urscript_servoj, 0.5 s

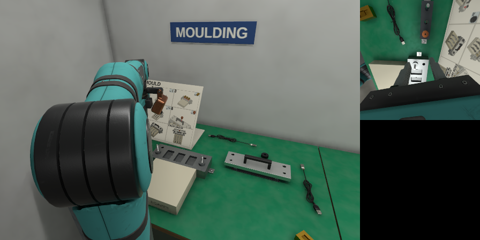R joints -12 -6 105 0 80 106, 584 107 963, 0 -1 -100, 100 -7 0, 47. Base. Camera -141 -118 1382, 87 8 -48, 8 -100 -3
servoj([-0.2048, -0.1020, 1.8413, -0.0073, 1.4032, 1.8422])
rq_move(145)
set_base([0.000, 0.000, 0.0000])

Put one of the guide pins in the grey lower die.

servoj([-0.2789, -0.0237, 1.7984, 0.0018, 1.3676, 2.1793])
